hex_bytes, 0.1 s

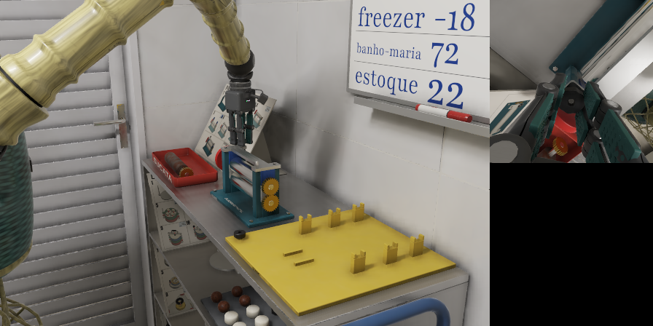R -17 369 1414, 0 100 0, -63 0 -77, 23. Base. Camera 546, -1 30 95, 100 2 0

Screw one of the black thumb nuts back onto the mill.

800800800800800800DF5800800800
